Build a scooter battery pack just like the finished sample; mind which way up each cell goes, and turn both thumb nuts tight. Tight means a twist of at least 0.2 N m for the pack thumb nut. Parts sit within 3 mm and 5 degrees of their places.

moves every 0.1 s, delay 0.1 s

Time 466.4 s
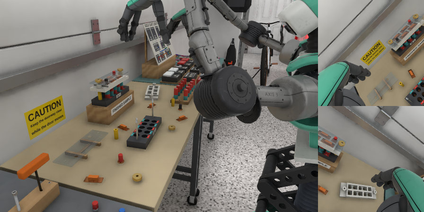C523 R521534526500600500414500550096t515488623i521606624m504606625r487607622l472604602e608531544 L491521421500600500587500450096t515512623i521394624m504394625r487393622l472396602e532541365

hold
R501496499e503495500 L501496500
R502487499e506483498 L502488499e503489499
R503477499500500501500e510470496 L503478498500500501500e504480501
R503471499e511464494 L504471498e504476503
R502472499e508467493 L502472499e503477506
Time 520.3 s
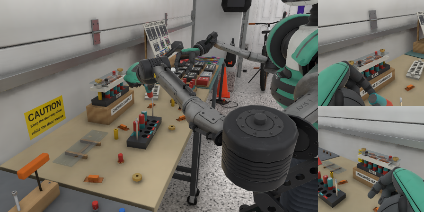C523 R526569519477579442404470498018t515524624i516569626m506544574r490540566l479540559e639563537 L488563446516579559571533437006t515468624i515439625m507455563r490458556l478459551e534546326

R515511535519503491500 L495505503480499505500
R515511533519503491500 L495506503480499505500
R515511533519504491500 L495506503480499505500
R515511533519504491500e507489502 L495506503480499505500
R516511533519504491500e506489502 L495507503480499505500
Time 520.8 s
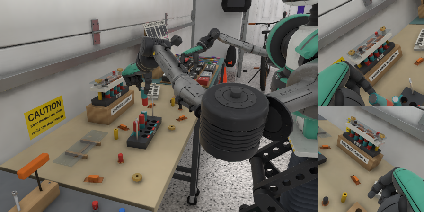C523 R534575538488595472401486497018t515524624i516569626m506544574r490540566l479540559e642557539 L485566446508595529570516430006t515468624i515439625m507455563r490458556l478459551e527541336

R515512532519503491500 L495510503480498505500
R513516527515502493500 L496522503483499504500
R508520517510501496500 L498538502490499503500e497505512
R504519508505501498500 L500546500t503475490i505526488r500499499l500499500e501513502
R501510502 L500540499t502479493i504523491e502514498
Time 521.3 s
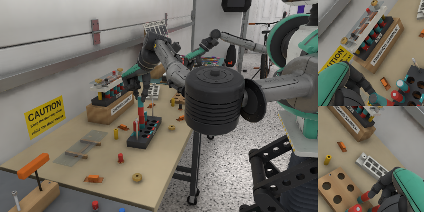C523 R541583553499600498400499500018t515524624i516569626m506544574r490540566l479540559e645554539 L483576446500600500571500429006t515468624i515439625m507455563r490458556l478459551e522538347

L500526499t502487496i503515495
Lt501488496i502514495
L500502500
hold
hold
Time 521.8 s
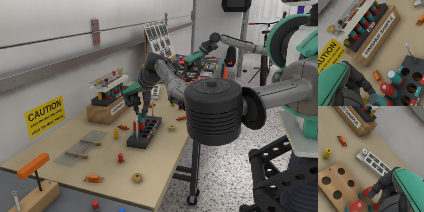C523 R541585554500600500400500500018t515524624i516569626m506544574r490540566l479540559e645555539 L483588446500600500571500429008t515470624i515439625m507455563r490457556l478458551e523542346

R498506498 L498500500501500499500
R496512498 L495502500501500498500
R496518498 L494503500
R497520499 L496504500
R499519499499500500500 L497505500
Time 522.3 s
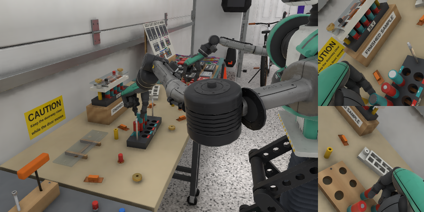C523 R540589553500600500400500500018t515524624i516569626m506544574r490540566l479540559e645555539 L481589446502600501571499430008t515470624i515440625m507455563r490457556l478458551e523542347

R500515499 L498506500
R500508500500500500500 L499506500
L500508500
L501509500
L501509500
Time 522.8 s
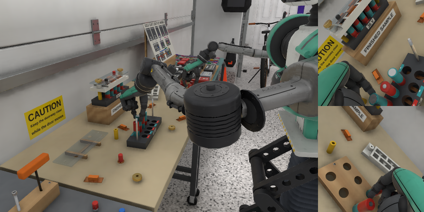C523 R540596553500600500400500500018t515524624i516569626m506544574r490540566l479540559e645556538 L480592446502600501571499429008t515470624i515440625m507455563r490457556l478458551e523544347

L501505500
hold
Lt502483495i503516494
Lt502480494i503519493
Lt502477492i504521491
Rt500505500i500495500 Lt501488497i502511496
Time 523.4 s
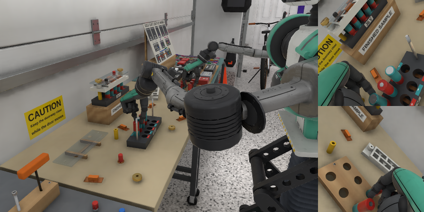C523 R540596553500600500400500500018t515524624i516569626m506544574r490540566l479540559e645556538 L481594446502600501571500429007t515470624i516440625m507455563r490457556l478458551e523545347

R500501500 Lt500501500i500499500
R499501500i500495500 L500500500
Rt500504500i500495500 L500499500t500502500i499499500
Ri500495500 L500493500t500502500i499498500
Rt499503500i500494500 L500484499t500503500i500497500
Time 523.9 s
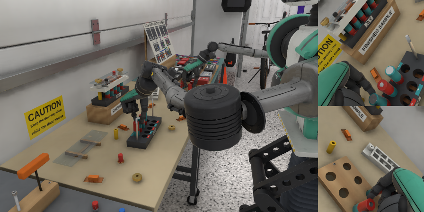C523 R539596553500600500400500500010t516529624i516564626m506544574r490540566l479540559e645556538 L481594446502600501571499430010t515472624i515438625m507455563r490457556l478458551e523545347

Rt500505499i501493498 L502476492504501499500t500507500i500492500m500501504r500501504l500501503
R501500500t501516495i502483494m500500497r500501498l500500498 L506474479510502498500t500505500r500501503
Rt503527489i505475488r500500497 L509474466515502497500t500503500i500494500m499501508r500502507l501502506e520495451
Rt503529488i505473487m500500497l501500497 L511475460518502496500m499501507r500501504l501501504
R500494499t503530488i505472487m500500497r500500497 L511475459519502496500m499500506l500500503
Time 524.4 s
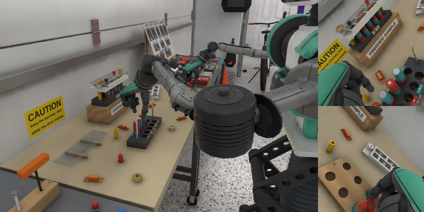C523 R539596553500600500400500500007t515531624i515560625m506544572r490541564l479540558e645556538 L483584440504599512570506428020t515478624i515430625m507456567r490459559l478460554e527543336

R500486500m500500497r500500497l501501498 L511477460518502495500m500500502r500500502l500500502
R499473500m500500497l500500498 L510477461518502495500m500500502r500500502
R499463498m500500497r500500497l500500498 L511477460519503495500r500500502
R493461487500499500500t507529488m500500497l500500498 L511477459519503496500r500500502l501500501
R482468471500498500500e487471513 L510477460518502496500
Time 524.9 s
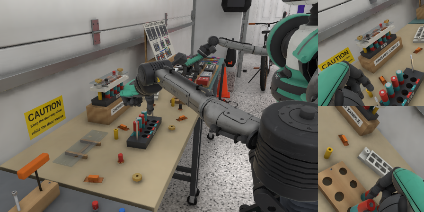C523 R539587553500600500400500500006t512531624i518560625m506544568r490540560l479540555e644554539 L488572421511590542568524431020t515478624i515428625m506457573r490459564l478460558e544540312

R473477457500496500500t508529488i503472487m500500497r500501498l500501498 L508480466516502496500
R470483451500495500500 L505485473513502497500r500501501l500501501
R470484450500495500500 L503490483509501498500
R470486450500496500500t507529488m500501498r499501499l500501499
R470485450499496500500 L501499498
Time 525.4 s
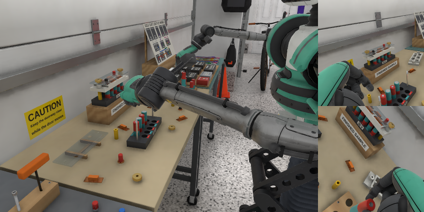C523 R527575533501600500400501494006t514532624i517560625m506544564r491541557l479541552e635533546 L492562407516577562568537436020t515478624i515428625m506457574r490460566l478461559e559536302

R470486449499496501500
R469485449499496501500r500501499
R469485449499496501500
R469485449499495501500
R470485450499495501500
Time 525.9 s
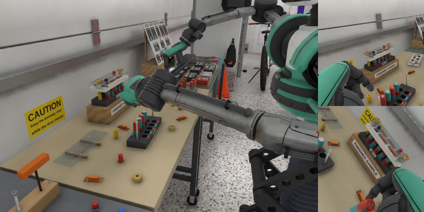C523 R512568508501600500401501487007t515531624i517560625m506545562r490542556l478542551e614502541 L492562406517576563568537437020t515478624i515428625m506457574r490460566l478461560e560536301

R470485450500495501500
R470484450500496501500e459484476
R470487449500496501500e459497480
R470492449499496501500e458508483
R473507455499496501500e459518486
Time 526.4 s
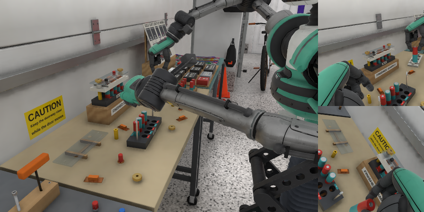C523 R498561483501600501402501479007t516531624i517560625m506545562r490542556l478542551e593492529 L492562406517576563568537437020t515478624i515428625m506457574r490460566l478461560e560535301

R477526464499497501500e463519486
R485545477e471519489
R493554490500499501500e479518493
R499552499e486520499
R501542501e490521502
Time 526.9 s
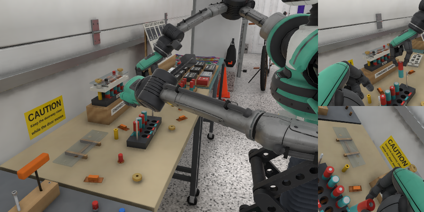C523 R488576467501600500403501474007t516531624i517560625m506545562r490542556l478542551e576501523 L492562406517576563568537437020t515478624i515428625m506457574r490460566l478461560e560535301

R501527501t506529488r500501500e494517503
Re498508502
R500502501
hold
hold
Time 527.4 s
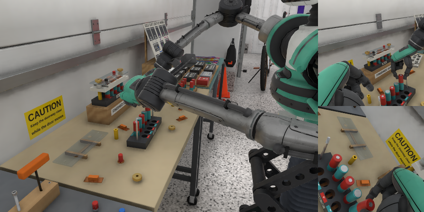C523 R488588467500600500403500474007t518531624i517560625m506545562r490543556l478542551e573507523 L492562406517576563568537437020t515478624i515428625m506457574r490460566l478461560e560536301

R499501500501500500500
R497503501502500500500e497506500
R497505501e497510502
R497506502
R498505501
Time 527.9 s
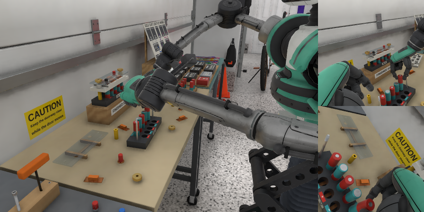C523 R487589468500600502403501474007t518531624i517560625m506545562r490543556l478542551e572509523 L492562406517576563568537437020t515478624i515428625m506457574r490460566l478461560e560535301

R499506501
R500506500
R501508500e498508501 L500499500
R501509499
R501509500
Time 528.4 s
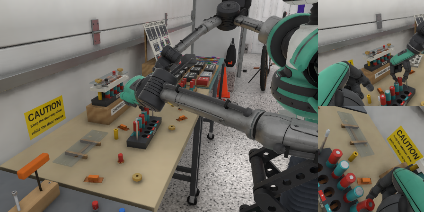C523 R487593468500600502403501474007t518531624i517560625m506545562r490543556l478542551e571511523 L492562406517576563568537437020t515478624i515428625m506457574r490460566l478461560e560535301

R500504500t502529488
R501502500
hold
hold
hold
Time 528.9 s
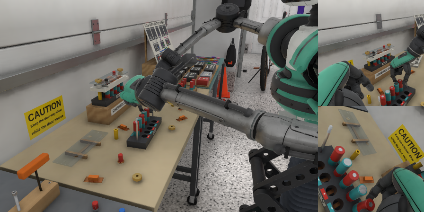C523 R487595468500600502403500474007t518531624i517560625m506545562r490543556l478542551e571513523 L492562406517576563568537437020t515478624i515428625m506457574r490460566l478461560e560536301

R500500500t501515495i502485495
R500499500t501500500i500499500
Rt500499500i500501500
R500496500t500499500i500501500
R500487500t500499500i500502500
R500476500t500498500i500502500
R502462503t499494500i499507500m500499504r500498503l500498502
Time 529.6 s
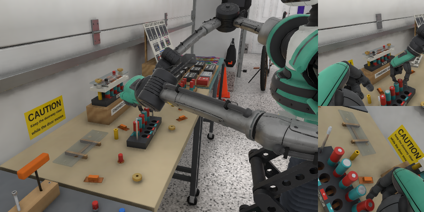C523 R487593468500600502403501474011t518529624i517563626m506545562r490543556l478542551e571512524 L492562406517576563568537437020t515478624i515428625m506457574r490460566l478461560e560536301

R505455509500499500500t498495500i499506500m500498507r500497504l500499503
R512466525500497500500t498497500m500499508r500498507l501498506e527495521
R520485542500496500500i499501499m500499507e535503528
R524500553500496499500m500500502r500499503l500500503e539504528
R525505554499496499500m500500502r500500502l500500502e540500523
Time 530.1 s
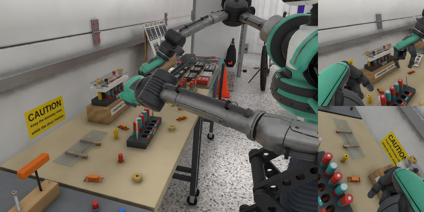C523 R491578477499600502404500471018t516524624i516570626m506543571r490540563l479540557e582507531 L492562406517576563568537437020t515478624i515428625m506457574r490460566l478461560e560535301

R524505552499496499500m500500502r500500502l500500502e540504521
R524505552500496500500e539512520
R524505552500495500500m500500502
R525505553500495499500r500500501
R525505553500495499500
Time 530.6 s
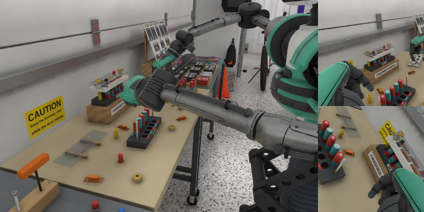C523 R503580503499600501407500464018t516524624i515570625m506543574r490540565l478540559e602512542 L492562406517576563568537437020t515478624i515428625m506457574r490460566l478461560e560535301

R525506553500496499500
R524506552500496499500
R524506552500496499500
R524505551500495500500
R524505552500495500500
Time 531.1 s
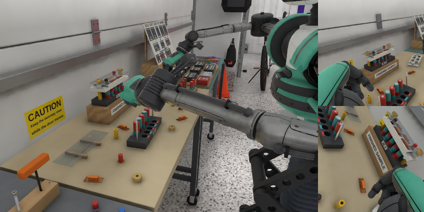C523 R516583529500600501409500458018t516524624i515570625m506543574r490540566l479540559e619522546 L492562406517576563568537437020t515478624i515428625m506457574r490460566l478461560e560535301

R523505552500495500500
R522505550500496499500
R519504541500497499500
R514503530500498499500
R507501516
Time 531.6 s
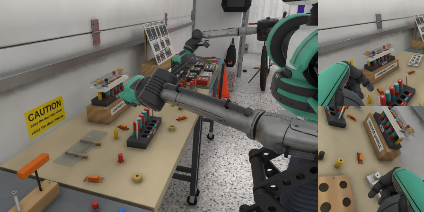C523 R527585554500600500413500451018t516524624i515570625m506543574r490540566l479540559e626527547 L492562406517576563568537437020t515478624i515428625m506457574r490460566l478461560e560535301

R502500506
hold
hold
hold
R499506499500499500500
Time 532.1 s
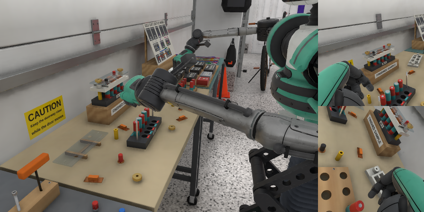C523 R529586558500600500413500450018t516524624i515570625m506543574r490540566l479540559e626527547 L492562406517576563568537437020t515478624i515428625m506457574r490460566l478461560e560535301

R498512497
R498518497
R498519497
R499518499
R500515499
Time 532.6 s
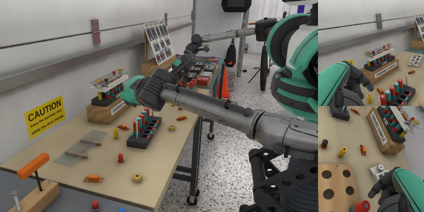C523 R528593557501600500414500450018t516524624i515570625m506543574r490540566l479540559e624527547 L492562406517576563568537437020t515478624i515428625m506457574r490460566l478461560e560535301

R501508500
hold
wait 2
R500500500t499503500i500499500
R499501500t499505500i500496500
hold
